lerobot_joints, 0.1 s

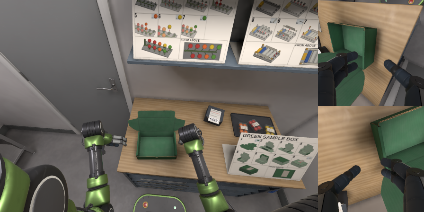R joints -21 -7 113 -31 -107 -65, 445 -125 1031, 26 19 -95, 10 97 22, 39, tips 0 -29 145, 12 26 146, -12 27 146. L joints 19 -10 116 -4 -100 -103, 405 256 1035, 14 -57 -81, -5 81 -58, 50, tips 0 34 145, 12 -33 146, -12 -33 146. Torso joints 835. Base. Head 5 53. Camera 107 8 1832, 59 5 -80, 8 -100 0
{"right_j1.pos": -21.1, "right_j2.pos": -6.6, "right_j3.pos": 112.7, "right_j4.pos": -30.9, "right_j5.pos": -106.5, "right_j6.pos": -65.5, "right_grip.pos": 31, "right_thumb_x.pos": 0.0, "right_thumb_y.pos": -29.0, "right_thumb_z.pos": 145.1, "right_index_x.pos": 11.5, "right_index_y.pos": 26.5, "right_index_z.pos": 146.5, "right_middle_x.pos": -11.5, "right_middle_y.pos": 26.8, "right_middle_z.pos": 146.4, "left_j1.pos": 19.2, "left_j2.pos": -9.9, "left_j3.pos": 115.8, "left_j4.pos": -3.5, "left_j5.pos": -100.2, "left_j6.pos": -102.8, "left_grip.pos": 39, "left_thumb_x.pos": 0.0, "left_thumb_y.pos": 33.7, "left_thumb_z.pos": 145.4, "left_index_x.pos": 11.5, "left_index_y.pos": -32.8, "left_index_z.pos": 146.3, "left_middle_x.pos": -11.5, "left_middle_y.pos": -33.1, "left_middle_z.pos": 146.3, "t1.pos": 834.5, "forward.pos": 0.0, "left.pos": 0.0, "turn_left.pos": 0.0, "pan.pos": 4.8, "tilt.pos": 53.3}

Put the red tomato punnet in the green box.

{"right_j1.pos": -11.4, "right_j2.pos": -11.1, "right_j3.pos": 118.5, "right_j4.pos": -31.2, "right_j5.pos": -107.8, "right_j6.pos": -55.0, "right_grip.pos": 44, "right_thumb_x.pos": 0.0, "right_thumb_y.pos": -37.1, "right_thumb_z.pos": 145.1, "right_index_x.pos": 11.5, "right_index_y.pos": 34.5, "right_index_z.pos": 146.4, "right_middle_x.pos": -11.5, "right_middle_y.pos": 34.4, "right_middle_z.pos": 146.4, "left_j1.pos": 19.2, "left_j2.pos": -9.9, "left_j3.pos": 115.8, "left_j4.pos": -3.8, "left_j5.pos": -100.1, "left_j6.pos": -102.8, "left_grip.pos": 40, "left_thumb_x.pos": 0.0, "left_thumb_y.pos": 34.0, "left_thumb_z.pos": 145.4, "left_index_x.pos": 11.5, "left_index_y.pos": -33.5, "left_index_z.pos": 146.2, "left_middle_x.pos": -11.5, "left_middle_y.pos": -33.4, "left_middle_z.pos": 146.2, "t1.pos": 834.5, "forward.pos": -0.1, "left.pos": 0.0, "turn_left.pos": 0.0, "pan.pos": 4.8, "tilt.pos": 53.3}
